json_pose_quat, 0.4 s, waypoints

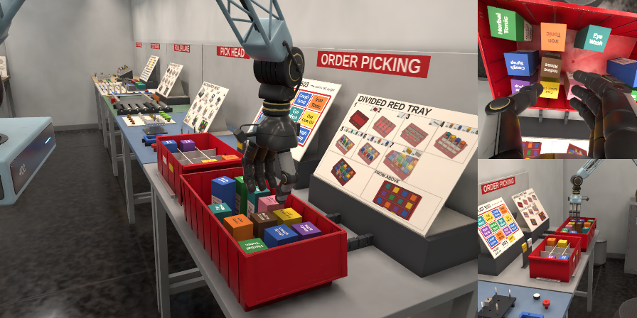R 670 -25 189, 0 1 -100, -20 98 1, 53, tips 0 -39 176, 30 37 178, 0 37 178, -30 37 178. Base. Camera 380 -726 508, 27 91 -31, 96 -28 2
{"arm": {"position": [0.670, -0.025, 0.189], "rotation": [0.001, -0.102, 0.995, 0.007], "gripper": 0.053, "thumb": [0.000, -0.039, 0.176], "index": [0.030, 0.037, 0.178], "middle": [0.000, 0.037, 0.178], "ring": [-0.030, 0.037, 0.178]}, "base": [0.000, 0.000, 0.000]}

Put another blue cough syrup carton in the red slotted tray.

{"arm": {"position": [0.668, -0.113, 0.173], "rotation": [0.000, -0.102, 0.995, 0.008], "gripper": 0.054, "thumb": [0.000, -0.040, 0.176], "middle": [0.000, 0.038, 0.178], "ring": [-0.030, 0.038, 0.178]}}
